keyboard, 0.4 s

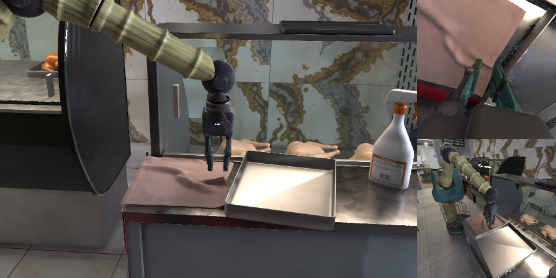R 25 539 1136, 0 100 1, 100 0 -5, 28. Camera 1493, 0 39 92, 100 0 0

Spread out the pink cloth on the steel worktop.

> a10 f8 s18 z8
